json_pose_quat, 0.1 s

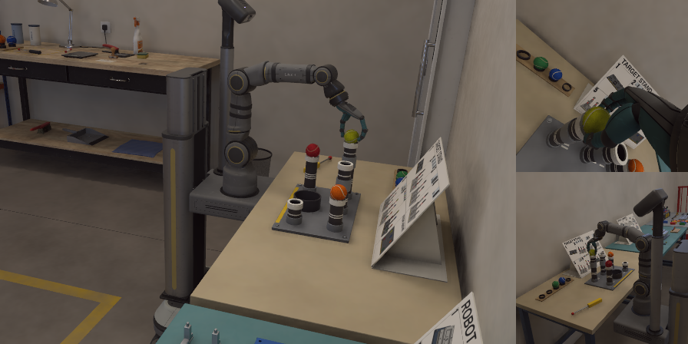R 462 -78 231, 0 0 -100, 98 -18 0, 45, tips 13 9 104, 18 68 105, 3 67 106. Base. Camera 585 -1716 701, -24 90 -36, 96 28 5
{"arm": {"position": [0.462, -0.078, 0.231], "rotation": [0.000, 0.770, 0.638, 0.000], "gripper": 0.045, "thumb": [0.013, 0.009, 0.104], "index": [0.018, 0.068, 0.105], "middle": [0.003, 0.067, 0.106]}, "base": [0.000, 0.000, 0.000]}

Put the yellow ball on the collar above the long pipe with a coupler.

{"arm": {"position": [0.462, -0.077, 0.232], "gripper": 0.049, "thumb": [0.013, 0.007, 0.104], "index": [0.018, 0.071, 0.105], "middle": [0.003, 0.069, 0.106]}}
